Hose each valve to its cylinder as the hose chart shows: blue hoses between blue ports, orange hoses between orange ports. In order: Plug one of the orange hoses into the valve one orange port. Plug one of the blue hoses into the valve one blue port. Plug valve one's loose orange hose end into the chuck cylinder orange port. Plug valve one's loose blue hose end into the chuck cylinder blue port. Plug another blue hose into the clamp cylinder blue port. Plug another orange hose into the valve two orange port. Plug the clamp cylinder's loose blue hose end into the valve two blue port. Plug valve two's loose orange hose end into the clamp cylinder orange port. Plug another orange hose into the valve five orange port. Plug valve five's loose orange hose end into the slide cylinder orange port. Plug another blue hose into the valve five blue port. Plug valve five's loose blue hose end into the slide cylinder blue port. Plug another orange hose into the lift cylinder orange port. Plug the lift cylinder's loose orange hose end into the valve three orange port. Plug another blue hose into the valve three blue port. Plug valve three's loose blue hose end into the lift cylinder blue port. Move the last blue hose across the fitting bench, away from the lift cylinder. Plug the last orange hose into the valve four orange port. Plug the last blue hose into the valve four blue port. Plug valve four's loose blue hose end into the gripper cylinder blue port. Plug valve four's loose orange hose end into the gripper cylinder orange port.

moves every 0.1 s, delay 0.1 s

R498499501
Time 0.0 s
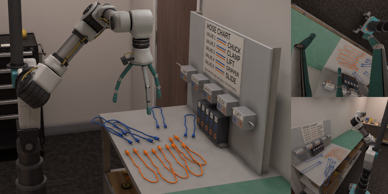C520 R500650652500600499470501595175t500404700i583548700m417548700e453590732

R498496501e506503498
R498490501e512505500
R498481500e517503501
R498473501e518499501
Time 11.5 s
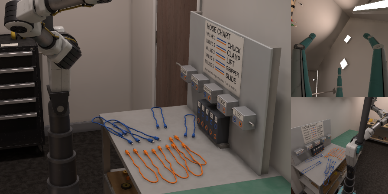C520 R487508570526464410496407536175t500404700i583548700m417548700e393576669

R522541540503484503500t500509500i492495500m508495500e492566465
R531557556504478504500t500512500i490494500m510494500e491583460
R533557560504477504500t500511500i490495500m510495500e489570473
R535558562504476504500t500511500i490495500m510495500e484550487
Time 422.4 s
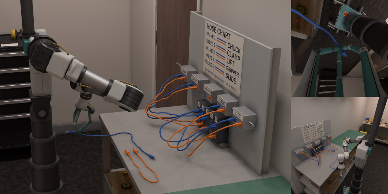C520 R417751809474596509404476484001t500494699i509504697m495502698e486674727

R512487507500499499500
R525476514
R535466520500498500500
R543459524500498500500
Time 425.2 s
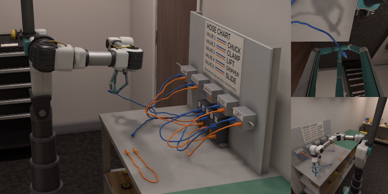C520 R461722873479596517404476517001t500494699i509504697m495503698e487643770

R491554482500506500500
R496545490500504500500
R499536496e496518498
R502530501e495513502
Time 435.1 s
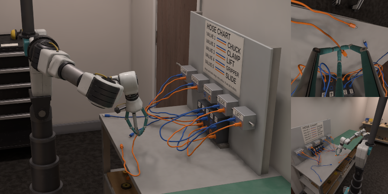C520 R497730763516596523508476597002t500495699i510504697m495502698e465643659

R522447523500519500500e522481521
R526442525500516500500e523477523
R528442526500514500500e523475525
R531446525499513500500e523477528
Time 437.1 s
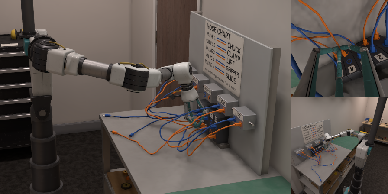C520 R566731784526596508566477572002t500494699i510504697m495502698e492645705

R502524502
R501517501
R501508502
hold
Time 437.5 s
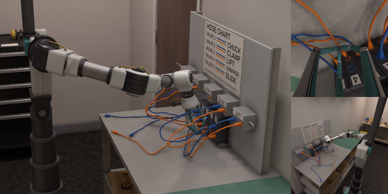C520 R567740784526596508566476572002t500494699i509504697m495502698e492650708

hold
hold
R501499502
R504498503
R507498504
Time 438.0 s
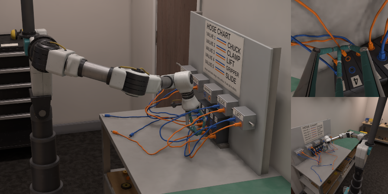C520 R567740784526596508566476571002t500494699i509504697m495502698e492650708

R508498504
R506498503
hold
hold
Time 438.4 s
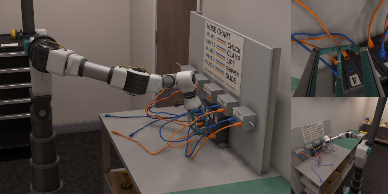C520 R570740785526596508566476572002t500494699i509504697m495502698e492650711

hold
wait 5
R501499501
R503500501
R503501501
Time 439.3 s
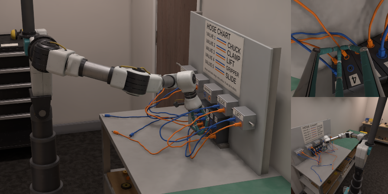C520 R571740786526596508566476572002t500494699i509504697m495502698e492650711

R503502501
R502502501
R503501501i485494494e501499505
R503499502
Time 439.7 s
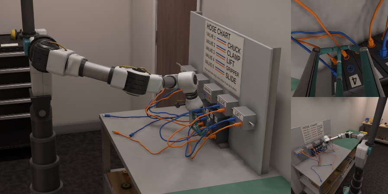C520 R572741786526596508566476572002t500494699i510503697m495502698e492651713

R504496502
R505494503i485494494
R506494503
R507494504
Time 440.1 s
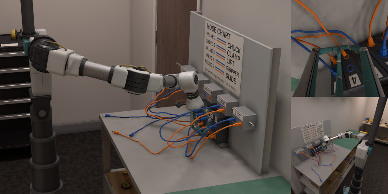C520 R573741786526596508566477572002t500492700i510502697m495501698e493650714

R507495504i484495494
R506495504
R504496503
hold
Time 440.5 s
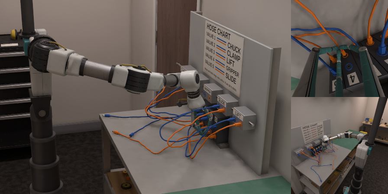C520 R574740787526596508566477572003t500491700i509500697m495500698e493650716

hold
hold
R501498501501498493500t500496500i501507503m494507502
R499499500501494487500t500490499i506510503m488511502
R495502499502490479500t500490499i506513503m487512502
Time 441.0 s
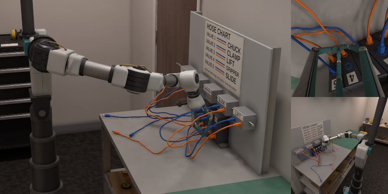C520 R575740787529595508564474572007t500488700i511502698m493500698e493650715

R490504499502487473500t500495500i506509502m490510502
R486506499501486469500t500501500i504505501m499500500
R484506500500485467500m503497500
R486506501499486466500i503499500
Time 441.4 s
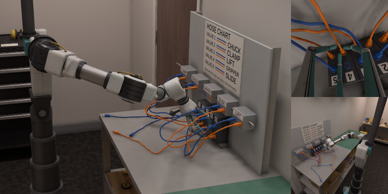C520 R575741786555582515542457580026t500482699i515514700m483511700e489655702

R488507501498487466500i503497500e478536477
R490507501496488465500i502496500
R491507501495489466500i502496500
R492506500495491470500i501497500
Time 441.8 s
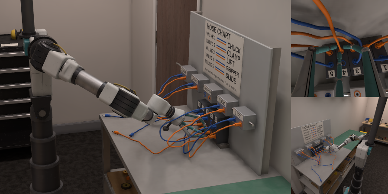C520 R573741787580556522511449586023t500483699i516511700m485509700e482666694

R493505500497494476500i502497500
R495503500498496485500i502496500
R497502501499498492500
hold
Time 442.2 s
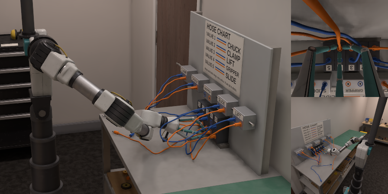C520 R572741787590535526493452588021t500483699i513510700m485509700e477676693

Ri504496500
R498500500i505497500
Rt500507501i493494500m508495500
hold
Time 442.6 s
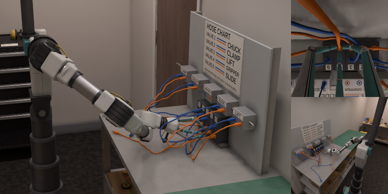C520 R572741787590534527492452588020t500483699i513508699m485509700e476677693

Rt500509500m507496500
Rm503498500
hold
Rm503498499
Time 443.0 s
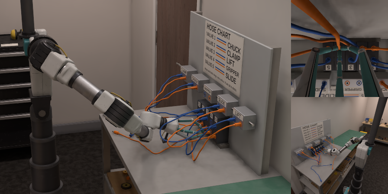C520 R572741787590534527492452588005t500491700i506506700m493505700e476677693

Rm504497498
Rm505495498
Rm507494497
Rm508493496
Rm509493496
Rm509492495
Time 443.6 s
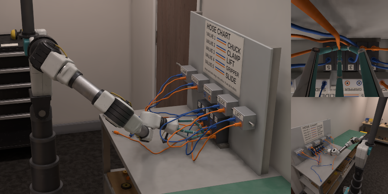C520 R572741787590534527492452588004t500491700i506506700m494504700e476677693

Rm510492495
Rm511491495
hold
R502500501m512491494
R505500501499499499500
R509498502
R511496502
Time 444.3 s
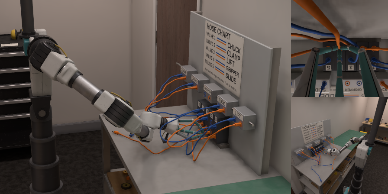C520 R573741787590534527492453588003t500490700i507505700m495503699e476677693

R513495502i497498499m508494497
R515495502t500507498i493498499m504496501
R516495502t500510497i488497497m499498503e506495506
R516495501t500513496i485498497m495501504
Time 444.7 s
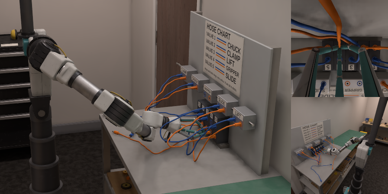C520 R575740788590534528490453588001t500490700i510504700m500500696e477676694

R517495501t500515495m489504505
Rt500517494i488498498m485507506
hold
Rt500499500m494501502
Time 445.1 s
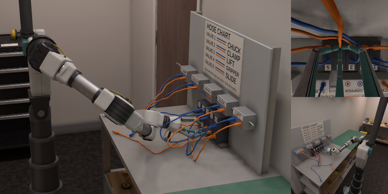C520 R576740787589535528491453588001t500494700i510507701m500503698e478675694

Rm489500504
Rt500499500m485499505
Ri493498499m482500505
R511497500t500504499m480501505
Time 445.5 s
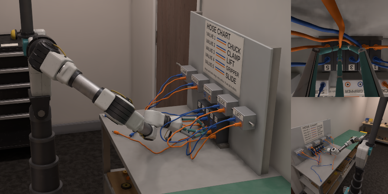C520 R576740788589535528490453588001t500492700i509505700m499501697e478675694

R506500499t500506498
R501502499
R496504499
R493505499t500502500m498503503
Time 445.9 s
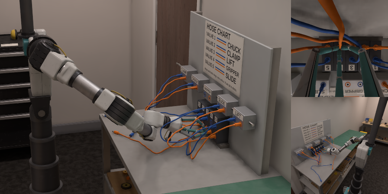C520 R576740788590534528491453588003t500492700i508507701m495501697e478675694

R493504500t500502500m502504503
Ri495495498m509501499
R495501501t500503499i496495499m505499499
Rt500504498i496496499m508497496
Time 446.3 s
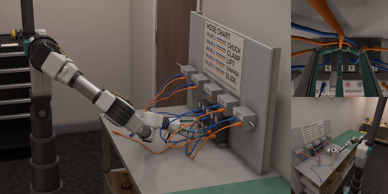C520 R575741787590534527491453588006t500493700i504510701m491505701e477676694

Rt500504497i496496498m509497495
Rt500504497i509505500m510496495
Ri507503499m513495495
Rt500503499i507502498m513494495
Rt500500501i511504501m512492496
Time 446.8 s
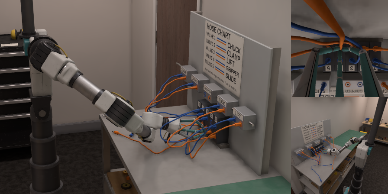C520 R575741787590534527491453588006t500495698i506513700m494505699e477676694

Rt500499501i511505502m510492497
Rt500499501m507492498
Rm505493498
Rm503495498
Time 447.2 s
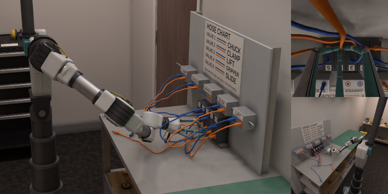C520 R574741787590533527491453588009t500493699i513517701m497502699e477676694

Rm501497498
Rm500498498
Rm499499498
Rm499500499
hold
Rm500500501
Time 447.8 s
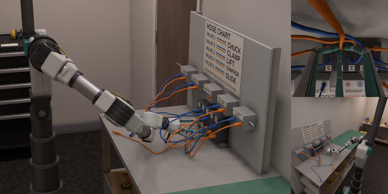C520 R574741787590534527491453588011t500493700i513518700m494503698e477676694

Rm501501502
R496499501m503501502
R495497501m503501502
R492491500499500501500m504500501
R489483500m504499499
R484472501i505500501m502499497
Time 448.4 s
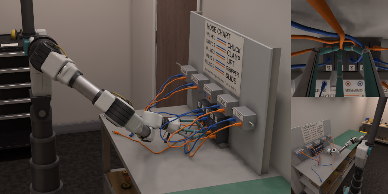C520 R574741787590534527492453588011t500493700i513518701m495504701e477676693

R480464502i506498500m499499498e501484484
R477457504i506497499m498499499e502481485
R474454507500502501500i505498499e504481489
R470457510499506505500i503499499
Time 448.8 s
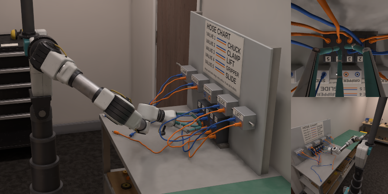C520 R568730787590535527492454588012t500493700i519515701m495504700e477671688

R466462513497510510500
R462472515492511517500i501499500
R459480517488509522500i501500500
R457486518483502526500e521476529
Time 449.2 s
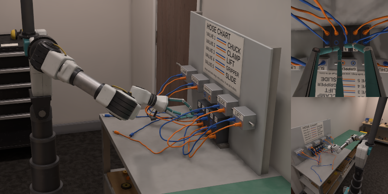C520 R557718790588545518504456590013t500493700i522513700m495504700e480667690

R456489517480496528500
R457491516479490529500
R457493516480487530500
R457495516483487529500
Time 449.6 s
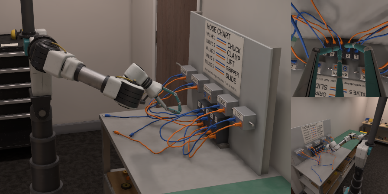C520 R542716795569572506513479597014t500493700i523514700m495504700e487658700

R457495516487490528500
R457496516492498525500
R457497516497508522500e507493526
R457500516501520518500e505501527
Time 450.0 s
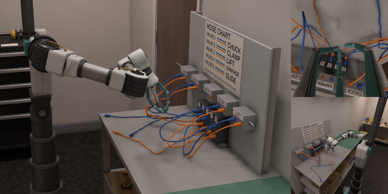C520 R526716800542591500504498600014t500493700i523514700m495504700e492651709

R459501515503530514500
R463502514504537509500e503503523
R468503512505540504500e502500520
R472505510504541501500e503493518
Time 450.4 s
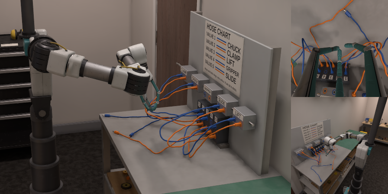C520 R511717805524597493534498594014t500493700i523514700m495504700e493652718

R475506509504541499500e503492517
R478507508503541498500e503490517
R479508508503541498500e503489515
R480509507503541497500e502490517
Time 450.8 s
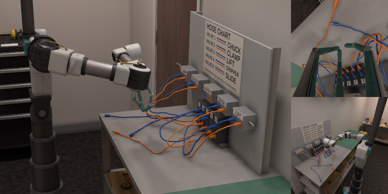C520 R502719807519597488574494567014t500493700i523514700m495504700e494650725

R482510507503541496500e502490516
R484512506502541496500e500499516
R486512506502541495500e499504514
R486514506501541496500e499501515
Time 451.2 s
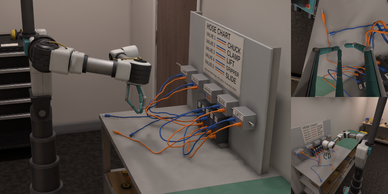C520 R496723809516597482596489524014t500493700i523514700m495504700e495646731

R487515505501541495500e499501514
R489516505501541495500e498506512
R489518504501541495500e496516509
R491519504501541495500e496518505
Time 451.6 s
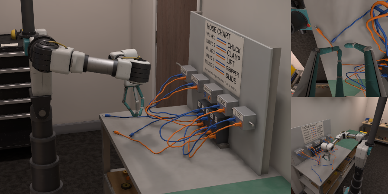C520 R491728811511597477596483476014t500493700i523514700m495504700e494648737

R491520503502541496500e495520504
R492521503502541496500e495520500
R493521502503540496500e495521496
R496518501503532497500
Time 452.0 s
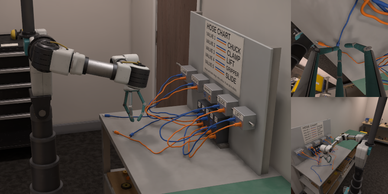C520 R488735811504597475572480433014t500493700i523514700m495503700e493654739

R498514500503523498500
R499507500502512499500
R499503501501506499500
hold
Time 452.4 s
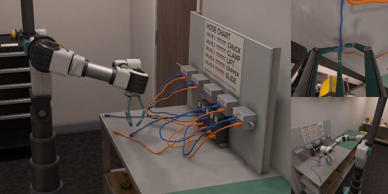C520 R487741812499597477547481414014t500493700i523514700m495503700e492660737

hold
hold
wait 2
R500503500499499500500
R501508500
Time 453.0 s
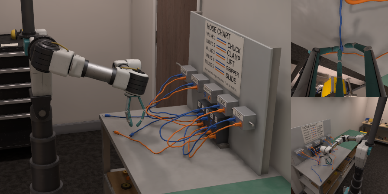C520 R487741812499597478545481413014t500493700i523514700m495503700e491660737

R501516500
R500521501499499500500
R500522501
R499519502
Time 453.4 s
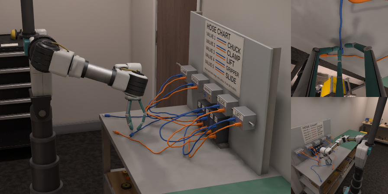C520 R487747812499597476546480414014t500493700i523514700m495503700e491662738

R499513501
R499509501
hold
R500503500
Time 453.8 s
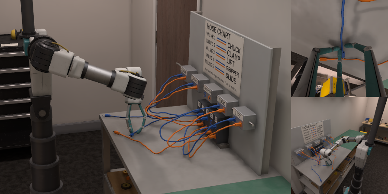C520 R487751812499597476547480414013t500494699i523514700m495504700e490665739

Ri501499500
Rt500497502i501498500m500499500
Rt500496503i502497500
Rt500502501i492493500m505496496
Rt500505499i486492496
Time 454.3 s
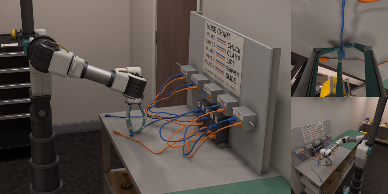C520 R487751812499597476547480414013t500495699i523512699m494504700e490665739

R500503499499501500500t500507497i488493496
Rt500509496i493496497
Rt500509495
Rt500509495
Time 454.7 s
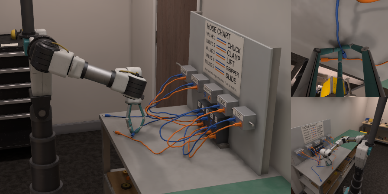C520 R488752812499597476546479414004t500498698i514507697m495505698e489665739

Rt500505497
Rt500502500
Rt500501501
hold
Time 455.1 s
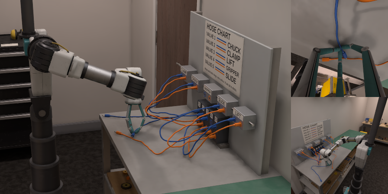C520 R488752812499597476546479414004t500498697i514507697m495505698e489665739

Ri494496498
Rt500502499
Rt500503499
hold
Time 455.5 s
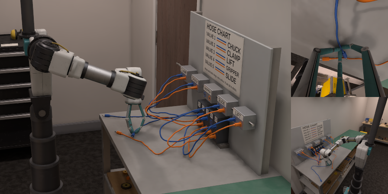C520 R488752812499597476546479414003t500498698i513506697m495505698e489665739

Rt500504498
Rt500505498
Rt500504499
Rt500502500
R500499499500499500500i494496498
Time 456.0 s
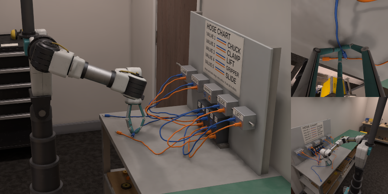C520 R488752812499597476546479414003t500498698i513506697m495505698e489665739

R502496497500498500500i493496498
R507491490500495500500e505489489
R514485479500492500500t500502499
R520480466500488500500
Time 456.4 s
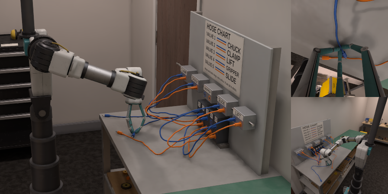C520 R489751811499597476548479415003t500497698i513506698m495504698e490664738

R525478453500486500500
R529477449500483500500
R532477452499481500500
R534476462499477500500e502475462
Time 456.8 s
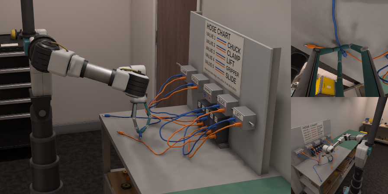C520 R497744797503597477561479423003t500496698i513505698m495504698e492658723

R536475475499473500500e502474472
R538474485499469500500e502474479
R540474491499467500500e501477483
R541474493500466500500e500479483
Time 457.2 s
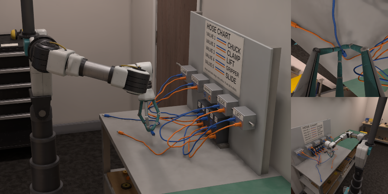C520 R510736786510597478581479445003t500496698i513505698m495504698e493649712

R541475494500466500500e499481483
R540478494500466499500e498483482
R539483495500466499500e498486485
R538488496500466499500e498489487
